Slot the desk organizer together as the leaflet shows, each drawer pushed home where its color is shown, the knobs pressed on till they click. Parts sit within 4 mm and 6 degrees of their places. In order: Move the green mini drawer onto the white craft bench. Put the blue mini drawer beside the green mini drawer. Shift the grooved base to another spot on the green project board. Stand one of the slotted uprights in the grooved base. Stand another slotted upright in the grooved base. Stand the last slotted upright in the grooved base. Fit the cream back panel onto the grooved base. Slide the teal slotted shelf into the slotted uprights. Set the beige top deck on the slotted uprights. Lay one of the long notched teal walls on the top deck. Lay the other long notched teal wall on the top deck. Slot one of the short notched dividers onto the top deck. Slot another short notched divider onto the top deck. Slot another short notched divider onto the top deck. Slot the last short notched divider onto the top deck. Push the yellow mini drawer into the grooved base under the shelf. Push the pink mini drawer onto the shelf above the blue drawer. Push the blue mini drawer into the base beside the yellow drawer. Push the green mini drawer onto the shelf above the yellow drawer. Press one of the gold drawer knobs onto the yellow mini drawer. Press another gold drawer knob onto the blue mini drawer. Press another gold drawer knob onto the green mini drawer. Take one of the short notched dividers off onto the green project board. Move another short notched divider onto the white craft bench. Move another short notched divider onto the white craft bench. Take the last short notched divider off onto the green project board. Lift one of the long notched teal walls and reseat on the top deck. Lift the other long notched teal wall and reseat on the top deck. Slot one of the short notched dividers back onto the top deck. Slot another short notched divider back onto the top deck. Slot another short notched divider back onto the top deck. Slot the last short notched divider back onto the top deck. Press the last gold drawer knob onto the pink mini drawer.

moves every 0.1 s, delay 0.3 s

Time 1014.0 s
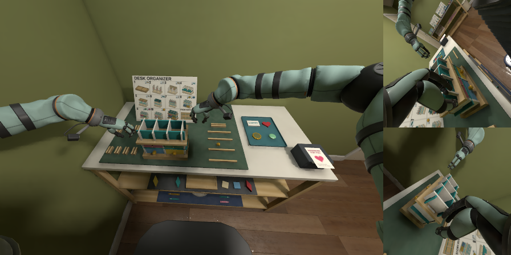C546 R510598353501599516401498516020t513523605i517555605m503555606e584530299 L430603337502598518401505485020t512477605i518444605m504444605e369542268

R533505498 L502513490500497500500e500499499
R526503498 L501510492500497500500
R518502499 L501507495
R511499499 L501503497500499500500
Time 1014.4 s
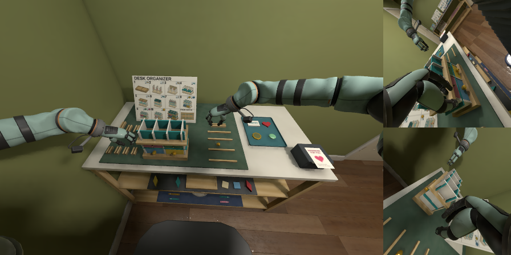C546 R527602353501599516401498516020t513523605i517555605m503555606e596534293 L430611333501598517402505479020t512477605i518444605m504444605e368543265

R505500499
hold
L500499499
hold
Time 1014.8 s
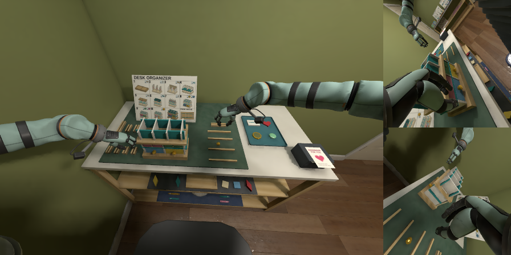C546 R536603352501599516401499516020t513523605i517555605m503555606e601535290 L430614330501598517403505476020t512477605i518444605m504444605e368542265

hold
hold
R500499499
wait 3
Rt500497500i500505501m500497498
Rt500487501i499516502m501487488
Rt500476500i497525500m501482473
Rt500473498i495527497m501485466
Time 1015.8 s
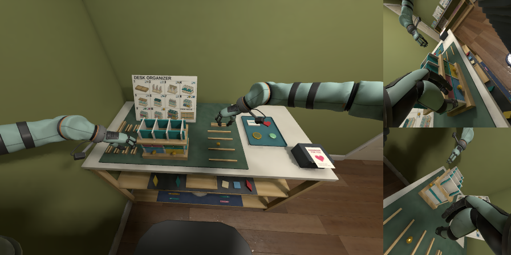C546 R536603352501599516401499516020t513523605i517555605m503555606e601535290 L430614330501598517403505476020t512477605i518444605m504444605e368542265

Rt500478497m501495472
Rm501499484
Ri500503499
Rm500500497
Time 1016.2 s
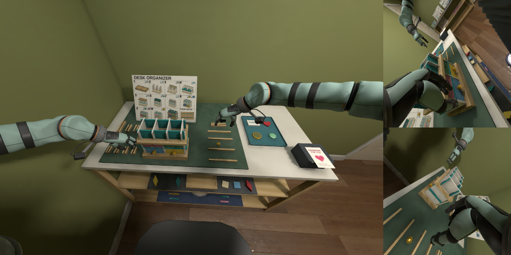C546 R536603352501599516401499516044t513502606i515580606m504537579e601535290 L430614330501598517403505476020t512477605i518444605m504444605e368542265

hold
hold
R500499499501500500500
R501501500503497499500
R504503503507494498500
